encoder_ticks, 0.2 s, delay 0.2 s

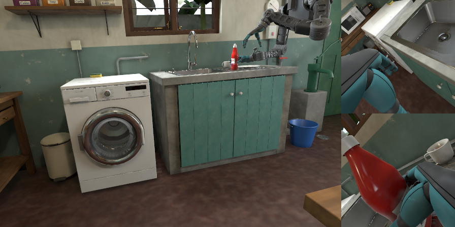R joints -5 17 -42 102 -71 -63 164, 503 -120 922, 91 30 -29, 34 -94 8, 96, tips 16 -13 123, 21 107 124, 4 107 125, -13 106 122. L joints 19 47 -31 136 26 -92 51, 440 198 1043, 0 0 -100, -100 0 0, 96, tips 15 12 123, 21 -106 124, 4 -106 125, -13 -107 122. Torso joints 449. Base. Camera 908 1858 1023, 10 -96 -28, -99 -8 -5
1987,2240,1565,3213,1238,1333,3914,96,16,-13,123,21,107,124,4,107,125,-13,106,122,2264,2588,1692,3598,2344,1003,2626,96,15,12,123,21,-106,124,4,-106,125,-13,-107,122,449,0,0,2048

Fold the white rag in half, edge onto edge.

1958,2259,1566,3251,1234,1325,3910,96,15,-12,123,21,106,124,4,107,125,-13,107,122,2264,2588,1692,3598,2344,1003,2626,96,15,12,123,21,-106,124,4,-106,125,-13,-107,122,449,0,0,2048
